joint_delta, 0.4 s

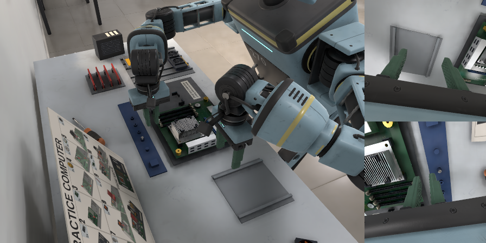R joints 118 3 -82 71 -95 96 -22, 549 32 99, 0 0 -100, 100 0 0, 16. L joints 116 62 -71 121 96 -104 60, 432 292 153, 1 0 -100, 1 -100 0, 67. Torso joints 357. Base. Camera 739 734 732, -29 -69 -66, -92 40 -2

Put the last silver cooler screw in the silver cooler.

R481495483420479469425506 B500500500
